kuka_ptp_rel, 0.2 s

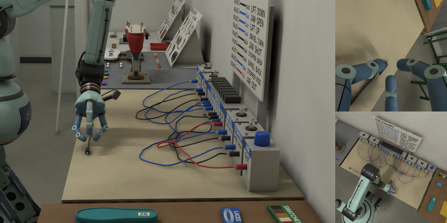R joints 3 46 136 78 -57 72, 283 -225 830, 3 -83 -56, -86 -31 41, 22, tips 0 -19 147, 16 9 147, -17 9 147. Torso joints 280. Base. Camera 401 -1763 1344, 7 96 -28, 100 -6 2

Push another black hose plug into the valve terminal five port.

PTP_REL {A1 1.40, A2 1.50, A3 -0.44, A4 -1.46, A5 0.14, A6 0.86}
GRIP(21.7)
